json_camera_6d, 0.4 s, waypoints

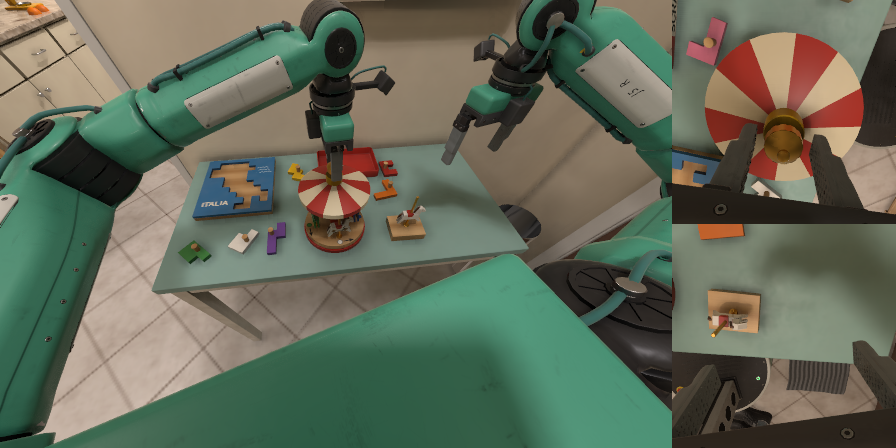R 277 -149 456, 0 59 80, 93 -30 22, 110. L -4 -119 460, 1 59 81, 19 79 -58, 44. Camera 518, 0 -59 -81
{"right": {"position": [0.277, -0.149, 0.456], "rotation": [-0.367, -0.748, 0.553, 0.930, -0.295, 0.218], "gripper": 0.110}, "left": {"position": [-0.004, -0.119, 0.460], "rotation": [0.981, -0.161, 0.103, 0.191, 0.794, -0.577], "gripper": 0.044}}

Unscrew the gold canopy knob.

{"right": {"position": [0.277, -0.149, 0.456], "rotation": [-0.367, -0.748, 0.553, 0.930, -0.296, 0.217], "gripper": 0.110}, "left": {"position": [-0.004, -0.119, 0.460], "rotation": [0.982, -0.160, 0.103, 0.190, 0.794, -0.578], "gripper": 0.038}}
